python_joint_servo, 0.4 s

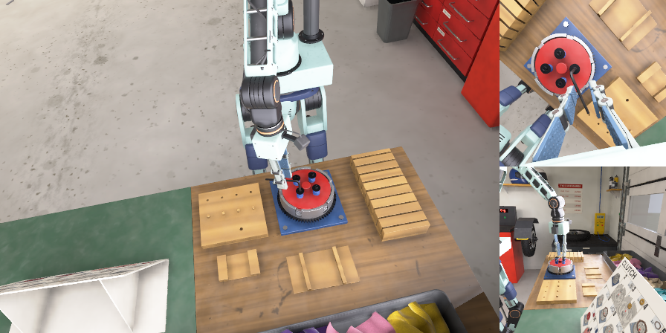R joints 10 22 -3 113 11 43 -83, 473 -70 160, 6 10 -99, 88 -48 0, 26. Torso joints 430. Base. Camera 1024 -134 903, -63 -2 -77, 13 98 -13
arm.servo_j([0.181, 0.392, -0.055, 1.974, 0.195, 0.754, -1.442])
arm.gripper.move(0.026)
torso.move(0.430)
base.move(0.000, 0.000, 0.000)

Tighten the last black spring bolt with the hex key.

arm.servo_j([0.166, 0.377, -0.041, 1.997, 0.209, 0.738, -1.429])
